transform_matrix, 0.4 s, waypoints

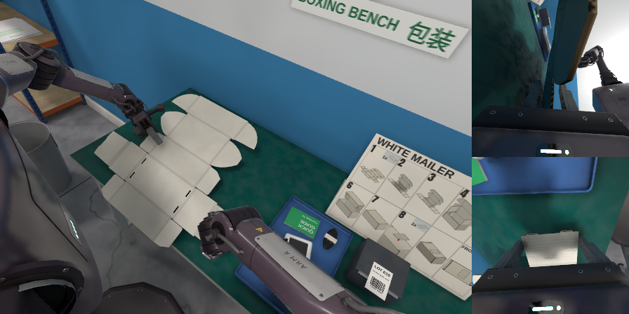R 409 -66 59, 37 24 -89, -89 -17 -42, 102. L 441 316 89, -3 -100 -8, -30 -7 95, 32. Base. Camera 174 -284 732, 50 46 -74, 74 -66 9
right matrix: 0.258 -0.891 0.374 0.409 -0.954 -0.174 0.245 -0.066 -0.153 -0.420 -0.895 0.059; gripper: 0.102
left matrix: 0.952 -0.305 -0.032 0.441 -0.054 -0.066 -0.996 0.316 0.302 0.950 -0.079 0.089; gripper: 0.032
base: 0.000 0.000 0.000

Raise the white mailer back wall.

right matrix: 0.255 -0.890 0.378 0.410 -0.954 -0.169 0.246 -0.066 -0.155 -0.424 -0.892 0.059; gripper: 0.096
left matrix: 0.952 -0.305 -0.032 0.441 -0.055 -0.066 -0.996 0.315 0.302 0.950 -0.080 0.089; gripper: 0.027
